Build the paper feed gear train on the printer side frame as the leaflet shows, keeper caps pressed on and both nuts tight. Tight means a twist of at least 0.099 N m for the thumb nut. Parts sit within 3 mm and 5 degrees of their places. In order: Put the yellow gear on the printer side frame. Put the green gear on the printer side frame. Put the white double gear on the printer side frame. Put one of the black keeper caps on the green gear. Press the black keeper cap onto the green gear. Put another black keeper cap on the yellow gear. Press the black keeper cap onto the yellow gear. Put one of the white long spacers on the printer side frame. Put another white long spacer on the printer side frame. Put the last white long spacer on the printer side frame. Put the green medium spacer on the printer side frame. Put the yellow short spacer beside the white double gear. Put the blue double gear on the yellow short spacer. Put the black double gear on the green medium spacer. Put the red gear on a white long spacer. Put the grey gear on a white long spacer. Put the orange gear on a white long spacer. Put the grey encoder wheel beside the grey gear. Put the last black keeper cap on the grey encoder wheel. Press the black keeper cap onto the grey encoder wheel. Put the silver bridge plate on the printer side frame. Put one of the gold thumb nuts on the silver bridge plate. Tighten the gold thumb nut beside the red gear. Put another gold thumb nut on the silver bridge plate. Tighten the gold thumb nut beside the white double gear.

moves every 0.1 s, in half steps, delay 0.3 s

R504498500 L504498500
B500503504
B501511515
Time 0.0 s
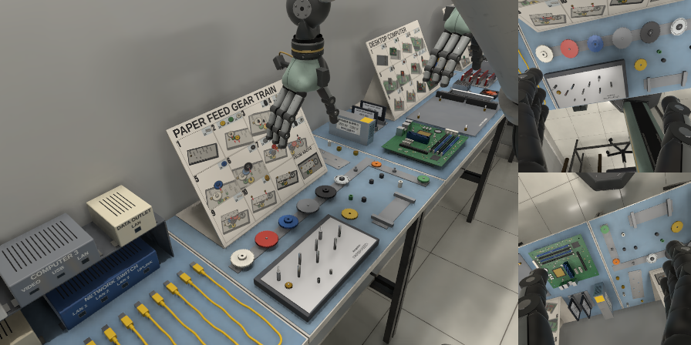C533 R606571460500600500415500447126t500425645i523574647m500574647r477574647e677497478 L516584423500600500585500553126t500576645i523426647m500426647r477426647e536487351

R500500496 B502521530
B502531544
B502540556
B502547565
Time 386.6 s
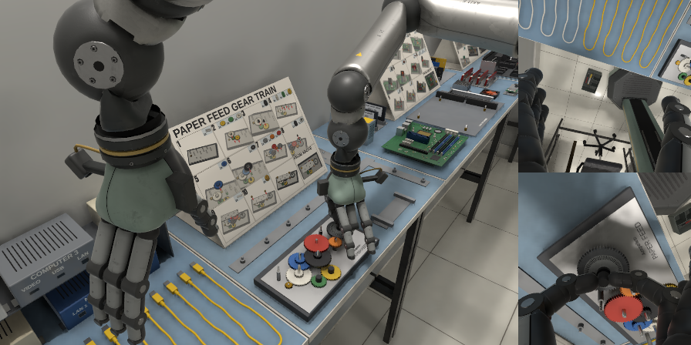C533 R535639407500600496529496405009t500485629i523592638m500511631r477591638e574537464 L469573319500600500549500587126t500576645i523426647m500426647r477426647e520475265

Rt500500501i500500499m500499500
Rt500499500i500501499m500501500
Ri500501499
Rt500498500m500501500
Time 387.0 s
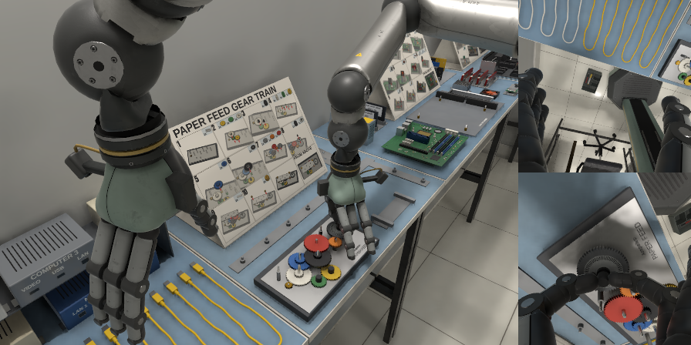C533 R535639407500600496530496405009t500485629i523591638m500511631r477591638e574537464 L469573319500600500549500587126t500576645i523426647m500426647r477426647e520475265

Rt500498500m500501500
Rt500496500m500503500
Rt500498500m500504500
Rt500499500i500501499r500501499
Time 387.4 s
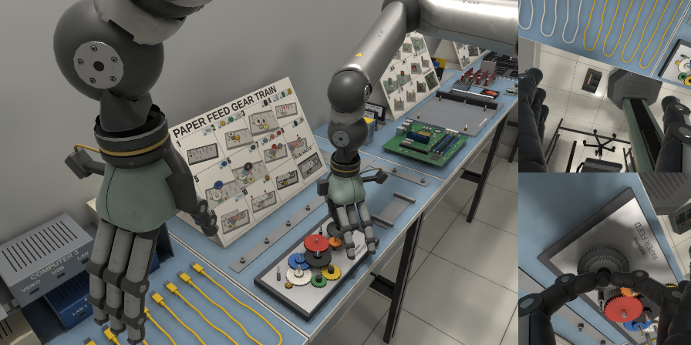C533 R535639407500600496530496405011t500484629i523592637m500513631r477591638e574537464 L469573319500600500549500587126t500576645i523426647m500426647r477426647e520475265

Ri500506496r500506495
Rt500501500i500508494m500501499r500509493
R502496502i500508494m500500499r500509494
R502492500i500506495r500507495
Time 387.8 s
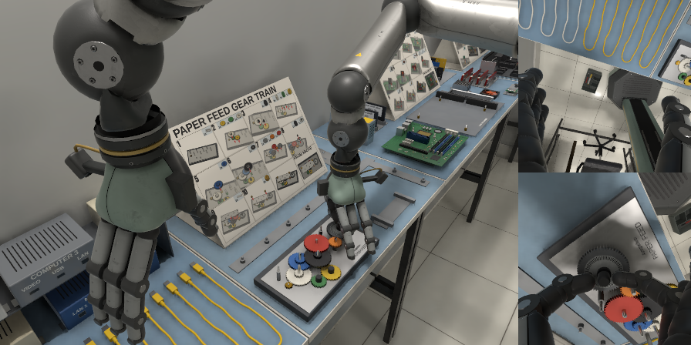C533 R535639407500600496529496405017t500481629i523592637m500516631r477591638e574537464 L469573319500600500549500587126t500576645i523426647m500426647r477426647e520475265

R502488500r500504497
R502486500502500500500
R502486500
R504488498502500500500
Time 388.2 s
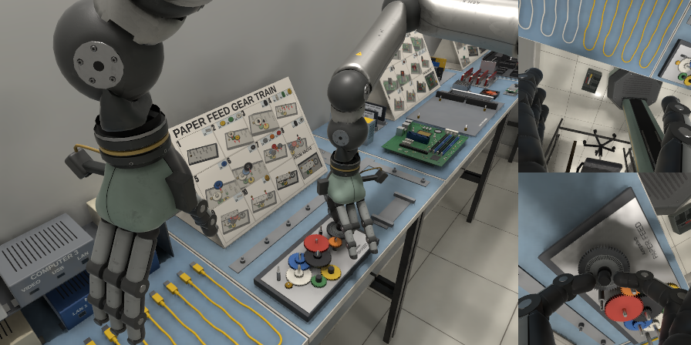C533 R535638407500600496529496405017t500482629i523600631m500517630r477601631e574537464 L469573319500600500549500587126t500576645i523426647m500426647r477426647e520475265

R504492500
hold
R502498500
hold
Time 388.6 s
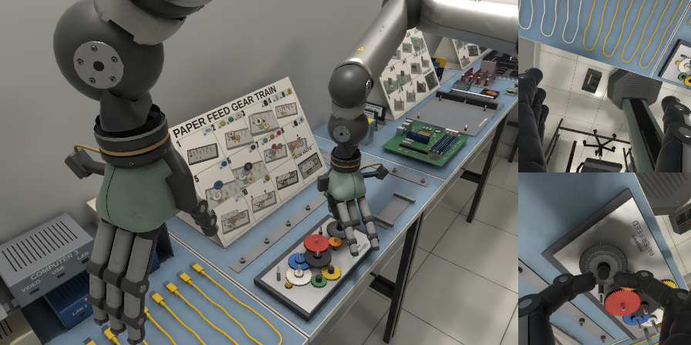C533 R535636407500600497529497404017t500482629i523602630m500517630r477602630e573535464 L469573319500600500549500587126t500576645i523426647m500426647r477426647e520475265

hold
Rt500503500m500497500
Rt500505500m500495500
hold
Rt500504500m500495500
Rt500503500m500495500
Rt500503500m500495500
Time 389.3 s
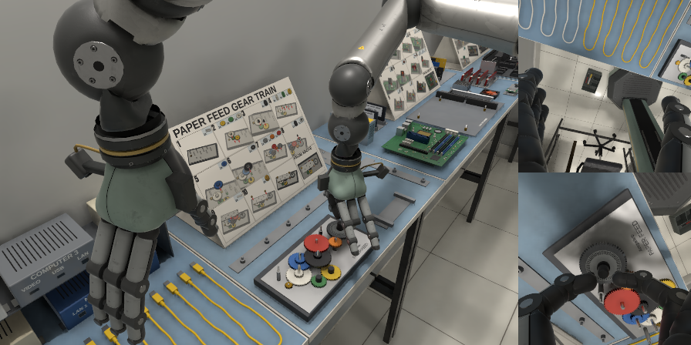C533 R535636407501600497529497404011t500485629i523602630m500514630r477602630e573535464 L469573319500600500549500587126t500576645i523426647m500426647r477426647e520475265

Rt500504500m500495500
Rt500504500m500495500
R502504500t500504500
R502508500t500504500
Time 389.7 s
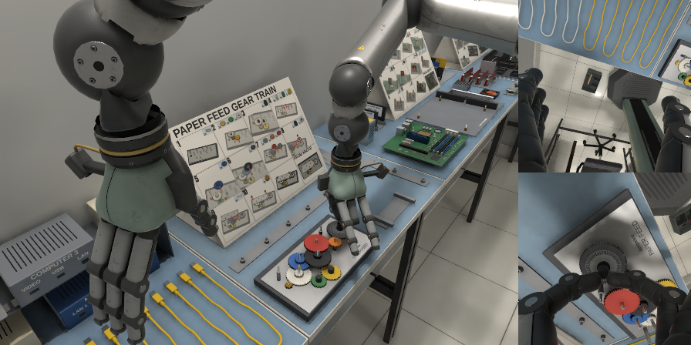C533 R535636407501600497530497405004t500488629i523602630m500509631r477602630e573535464 L469573319500600500549500587126t500576645i523426647m500426647r477426647e520475265

R504510500t500501498m500497498
R504510500t500504497i500496503m500492495r500498502
R504512500t500507495i500494505m500487491r500495504
Rt500509495i500494505m500485491r500494505
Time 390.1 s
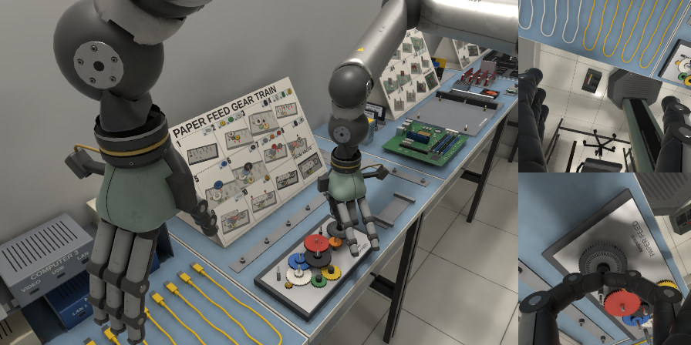C533 R535636407500600497530497405000t500491629i523602630m500506631r477602630e573535464 L469573319500600500549500587126t500576645i523426647m500426647r477426647e520475265

Ri500494505r500494505
Rt500508496i500494505r500494505
R504508500i500493505r500494505
Ri500493504r500494504
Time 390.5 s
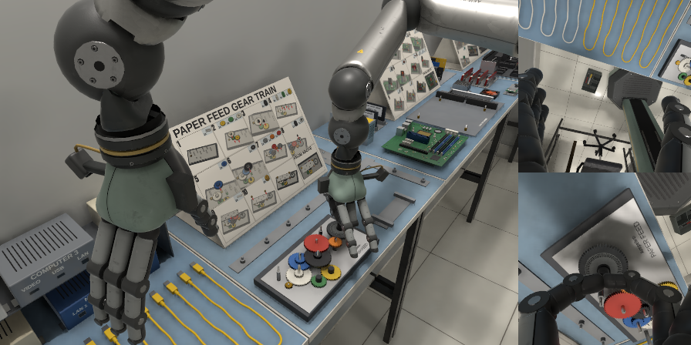C533 R535637407500600497530497405000t500492627i523597634m500504629r477597634e573536464 L469573319500600500549500587126t500576645i523426647m500426647r477426647e520475265

R504510498i500496503r500496503
Ri500495503r500497502
Ri500494503r500496502
Ri500498501r500498501
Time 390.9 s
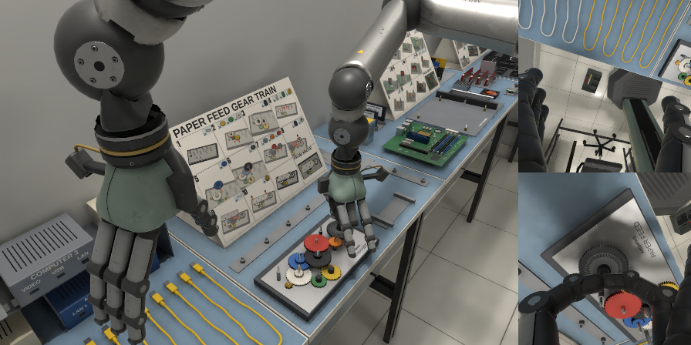C533 R535637407500600497530497405000t500492627i523588640m500504629r477590639e573536464 L469573319500600500549500587126t500576645i523426647m500426647r477426647e520475265

Ri500498501r500498501
Ri500497502r500496502
Ri500497502
Ri500498501
Rr500496502
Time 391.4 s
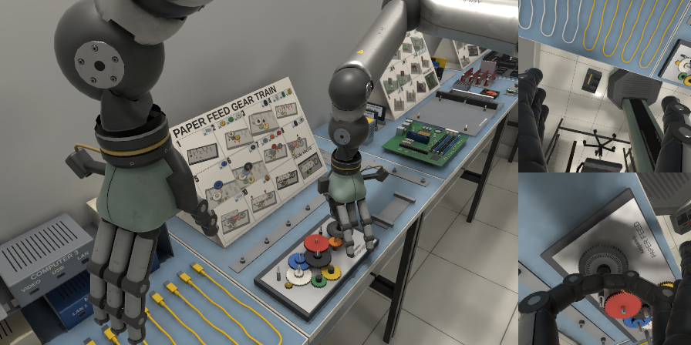C533 R535637407500600497530497405000t500492627i523584643m500504628r477586641e573536464 L469573319500600500549500587126t500576645i523426647m500426647r477426647e520475266

Ri500501499
Ri500499500r500497501
R504506500t500505498i500502499m500491495r500501500
R504500500t500492503i500510494m500506502r500510494
R504490498t500480506i500517489m500523506r500517489
R502482498502498498500t500474506i500516488m500530506r500517488
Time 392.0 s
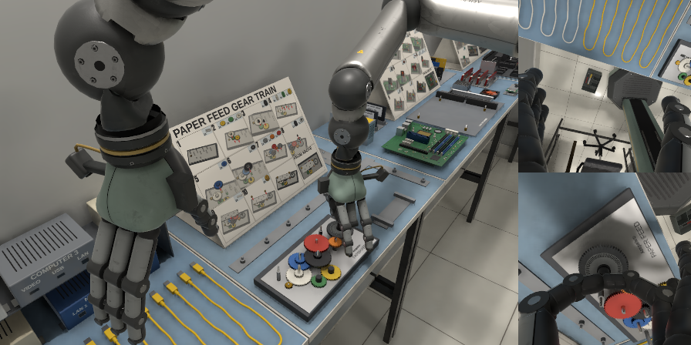C533 R535637407500600497530497405000t500492627i523582644m500504628r477580644e573536464 L469573319500600500549500587126t500576645i523426647m500426647r477426647e520475266

R506474506t500477504i500512491m500526504r500513491
R513470519500498500500i500507494r500509493e519472511
R522474533500496500500e531460518
R527482542500496500500i500501499e537466520
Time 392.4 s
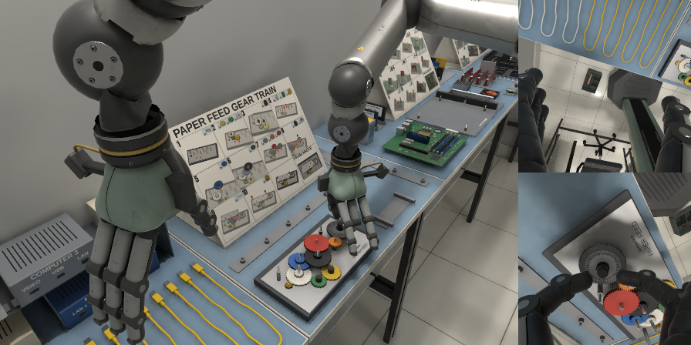C533 R535634407501600498530497405039t500471633i523598632m500528634r477598633e573534464 L469573319500600500549500587126t500576645i523426647m500426647r477426647e521475265

R526490538e535482522
R520494529500498500500
R511498517i500503497
hold
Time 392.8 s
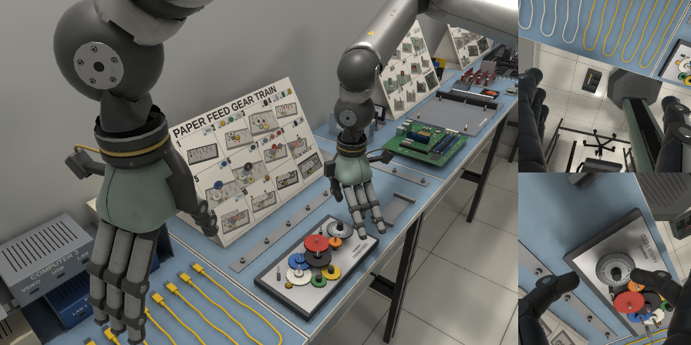C533 R539630414501600498533497405053t500464632i523600632m500534634r477603629e579528467 L469573319500600500549500587126t500576645i523426647m500426647r477426647e521476265

R502498500
Ri500504497
hold
R504500502t500501499i500503497m500499499
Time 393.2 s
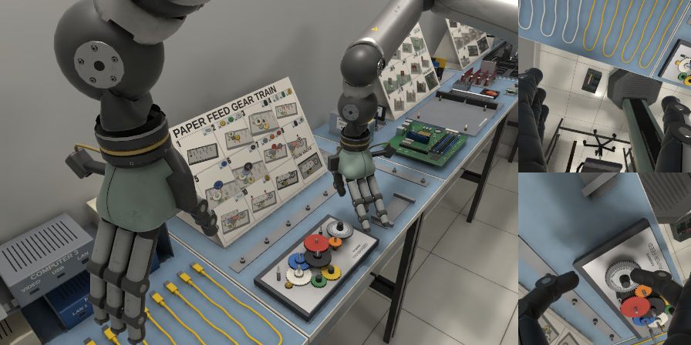C533 R541630417501600498533497406053t500464633i523600632m500534634r477603629e583527469 L469573319500600500549500587126t500576645i523426647m500426647r477426647e520475265

R504500506i500501499
R507500512
R507498516500498500500t500500499
R509498521500496500500
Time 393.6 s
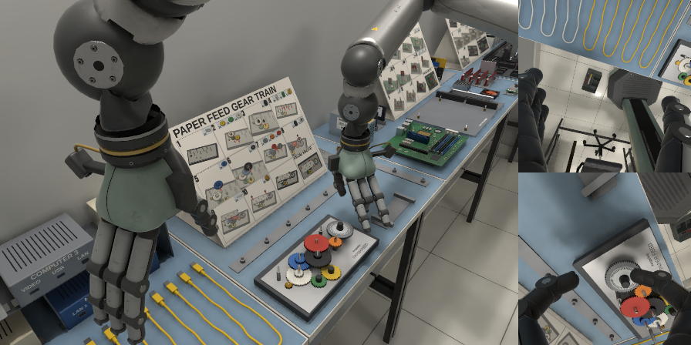C533 R542630417501600498533497406052t500464633i523603629m500534634r477603629e583527469 L469573319500600500549500587126t500576645i523426647m500426647r477426647e520475265

R512500525500492500500
R516500529500488500500
R516498535500482500500
R516496539502476500500
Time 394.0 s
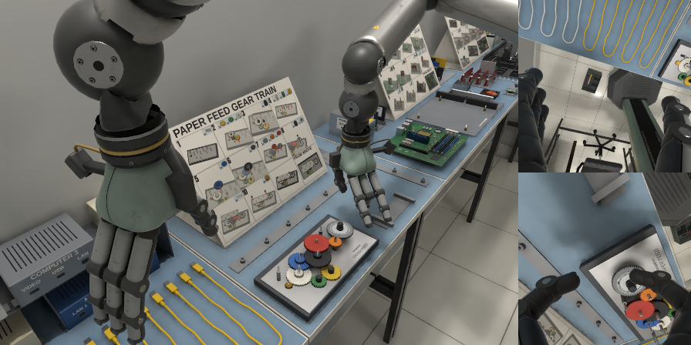C533 R543630421502600498535497406051t500465631i523603629m500533633r477603629e586527471 L469573319500600500549500587126t500576645i523426647m500426647r477426647e520475265

R519498541502472500500
R523498543500468500500
R523498545500466500500
R523498547500466500500e539494512
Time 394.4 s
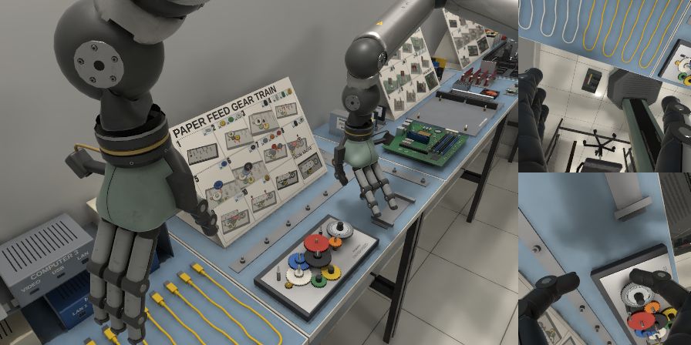C533 R546630429502600498549498413051t500465631i523603629m500533633r477603629e593527474 L469573319500600500549500587126t500576645i523426647m500426647r477426647e520475265

R521500547500466500500e539494510
R519498545500466502500e537498508
R521498545502466502500
R521498547502466500500
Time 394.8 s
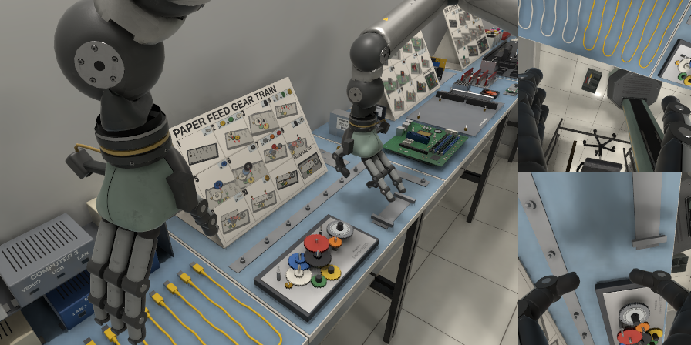C533 R551630439502600499569497428051t500465631i523603629m500533633r477603629e602526477 L469573319500600500549500587126t500576645i523426647m500426647r477426647e520475265

R521500547500466500500
R521498547500464500500
R521496547500464500500
R519496547500466500500
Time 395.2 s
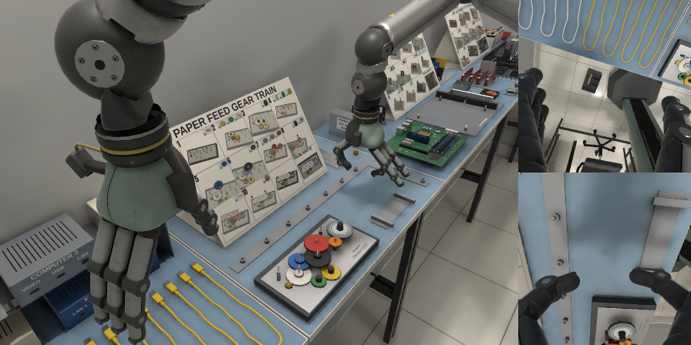C533 R554630449502600499586498448051t500465631i523603629m500533633r477603629e611526480 L469573319500600500549500587126t500576645i523426647m500426647r477426647e520475265

R517498545502466500500
R511498547502466500500
R509500550500464502500e520496501
R507500550500466502500e514496499
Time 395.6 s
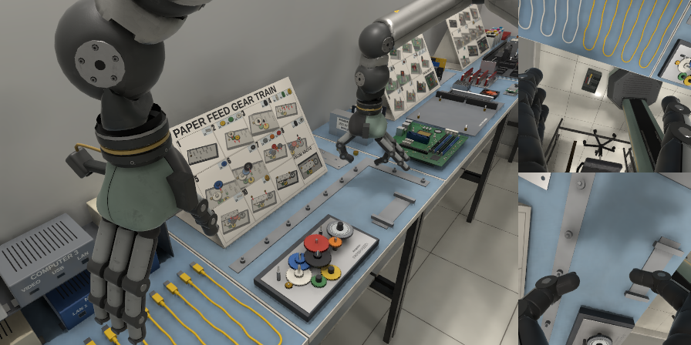C533 R559629461502600500597498476051t500465631i523603629m500533633r477603629e621527481 L469573319500600500549500587126t500576645i523426647m500426647r477426647e520475265

R503500550500466500500
R499500550500464500500
R495500548502464500500
R495500548502466500500e496510502
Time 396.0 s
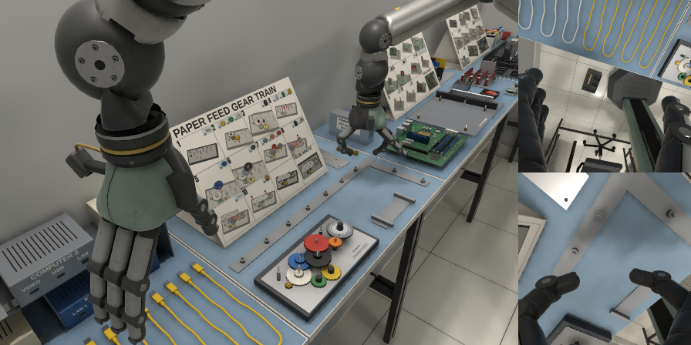C533 R560630470502600500600498499051t500465631i523603629m500533633r477603629e625527481 L469573319500600500549500587126t500576645i523426647m500426647r477426647e520475265

R495500546500466500500e496514502
R491502549500466502500
R487502547500466502500
R485502545502464500500
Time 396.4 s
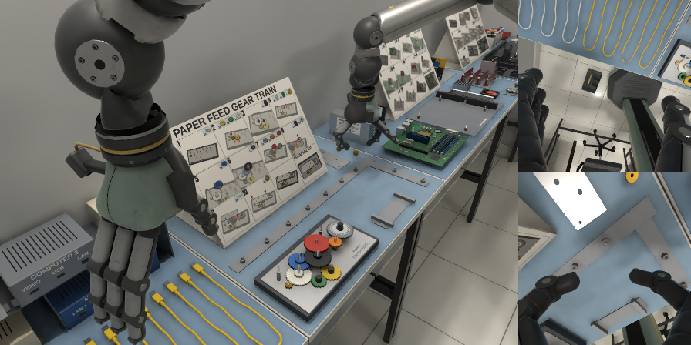C533 R559630481502600501597498525051t500465631i523603629m500533633r477603629e625528481 L469573319500600500549500587126t500576645i523426647m500426647r477426647e520475265

R483504543502464500500e472508500
R477504542500466500500e468512500
R472506538500468500500
R464508532500472502500
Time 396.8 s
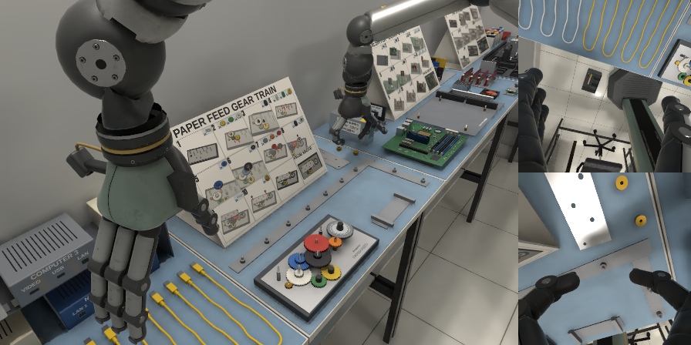C533 R556631492501600501587498550051t500465631i523603629m500533633r477603629e622528481 L469573319500600500549500587126t500576645i523426647m500426647r477426647e520475265

R462510526502478502500
R459510525502484500500e447518491
R463514522e447524491
R469520518
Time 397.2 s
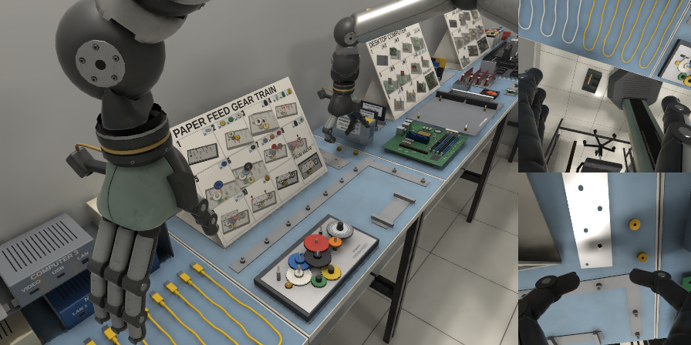C533 R548633501501600501572499569051t500465631i523603629m500533633r477603629e612530481 L469573319500600500549500587126t500576645i523426647m500426647r477426647e520475265

R477526513500500502500
R489532509
R494530504
R498526500
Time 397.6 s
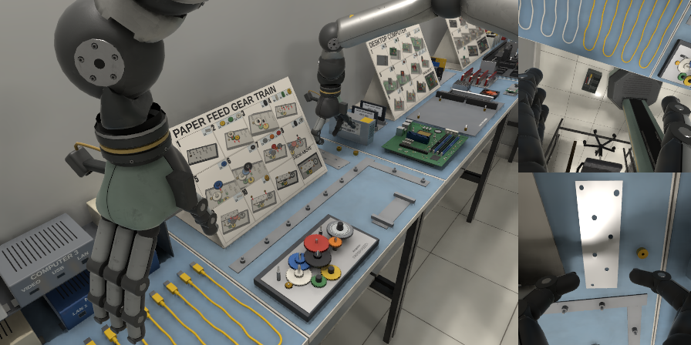C533 R541637505501600501570499571051t500465631i523603629m500533633r477603629e605534479 L469573319500600500549500587126t500576645i523426647m500426647r477426647e520475265

R500520498
R500514498
R502508498
R502502500
